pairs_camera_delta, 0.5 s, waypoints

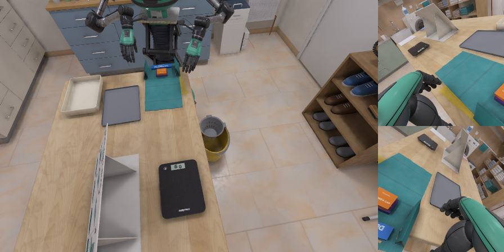R -320 -415 1073, 3 61 79, -3 79 -61, 87, tips 15 -4 125, 21 98 126, 4 98 125, -12 98 122, -28 96 106. L -13 -347 1029, -24 58 78, 19 -76 62, 94, tips 15 7 124, 21 -102 125, 4 -102 125, -13 -101 122, -27 -99 105. Base. Camera 1657, -2 -55 -83

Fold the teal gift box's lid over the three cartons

R: position x=+21 y=+14 z=+4 rotation rx=-4.9 ry=-8.8 rz=-13.9 grip=-1 thumb thumb_x=+0 thumb_y=+0 thumb_z=+0 middle middle_x=+0 middle_y=+0 middle_z=+0 ring ring_x=+0 ring_y=+0 ring_z=+0 little little_x=+0 little_y=+0 little_z=+0 | L: position x=-25 y=+40 z=-19 rotation rx=-2.2 ry=-19.6 rz=-2.9 grip=+2 thumb thumb_x=+0 thumb_y=+6 thumb_z=-1 index index_x=+0 index_y=-4 index_z=-1 middle middle_x=+0 middle_y=-5 middle_z=+0 ring ring_x=+0 ring_y=-6 ring_z=-1 little little_x=-1 little_y=-6 little_z=-3 | base forward=+0 left=+0 turn_left=+0.0
